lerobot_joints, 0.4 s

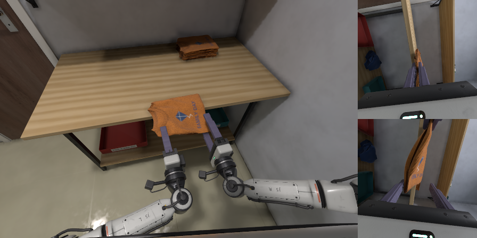R joints 33 40 -93 97 -69 -66 33, 520 -134 782, 98 20 0, 0 0 100, 85. L joints 11 6 -70 83 -79 -79 9, 488 39 788, 98 20 0, 0 0 100, 8. Torso joints 331. Base. Head -3 52. Camera 145 -4 1293, 62 -3 -78, -5 -100 0
{"right_j1.pos": 32.7, "right_j2.pos": 40.2, "right_j3.pos": -93.3, "right_j4.pos": 96.7, "right_j5.pos": -69.3, "right_j6.pos": -65.6, "right_j7.pos": 33.1, "right_grip.pos": 66, "left_j1.pos": 11.3, "left_j2.pos": 6.1, "left_j3.pos": -69.6, "left_j4.pos": 83.1, "left_j5.pos": -78.6, "left_j6.pos": -79.2, "left_j7.pos": 8.7, "left_grip.pos": 6, "t1.pos": 331.0, "forward.pos": 0.0, "left.pos": 0.0, "turn_left.pos": 0.0, "pan.pos": -3.0, "tilt.pos": 51.6}

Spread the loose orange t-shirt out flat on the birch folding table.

{"right_j1.pos": 32.4, "right_j2.pos": 39.8, "right_j3.pos": -93.4, "right_j4.pos": 95.9, "right_j5.pos": -69.7, "right_j6.pos": -65.6, "right_j7.pos": 33.6, "right_grip.pos": 66, "left_j1.pos": 11.4, "left_j2.pos": 6.0, "left_j3.pos": -69.7, "left_j4.pos": 83.0, "left_j5.pos": -78.7, "left_j6.pos": -79.3, "left_j7.pos": 8.7, "left_grip.pos": 4, "t1.pos": 331.1, "forward.pos": 0.2, "left.pos": 0.0, "turn_left.pos": 0.0, "pan.pos": -2.9, "tilt.pos": 51.6}
